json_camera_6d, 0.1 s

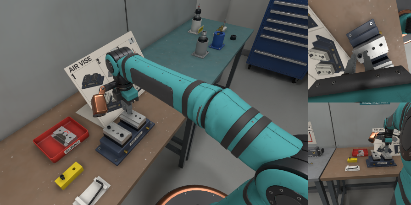R -111 27 787, -1 73 69, 65 53 -55, 22. Camera 1525, 0 -73 -68
{"arm": {"position": [-0.111, 0.027, 0.787], "rotation": [0.763, -0.440, 0.473, 0.646, 0.526, -0.553], "gripper": 0.022}}

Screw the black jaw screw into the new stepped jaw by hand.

{"arm": {"position": [-0.111, 0.027, 0.786], "rotation": [0.255, -0.660, 0.706, 0.967, 0.179, -0.182], "gripper": 0.022}}
